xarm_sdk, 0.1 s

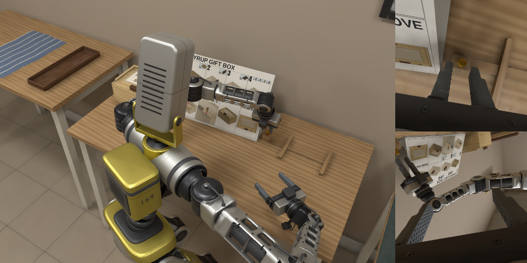R 337 -214 160, 17 99 -4, -99 17 0, 90. L 599 43 81, 35 14 -93, 37 -93 0, 26. Base. Camera -369 -726 1150, 45 59 -67, 79 -61 0
right.set_servo_cartesian([336.8, -213.8, 160.2, -178.2, 88.0, -97.9])
right.set_gripper_position(696)
left.set_servo_cartesian([598.6, 43.1, 81.5, -180.0, -22.2, 21.6])
left.set_gripper_position(198)
base.move(0.0, 0.0, 0.0)

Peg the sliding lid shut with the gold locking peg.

right.set_servo_cartesian([336.9, -213.8, 160.1, -178.4, 88.0, -98.0])
left.set_servo_cartesian([603.4, 44.9, 67.5, -180.1, -22.2, 21.6])
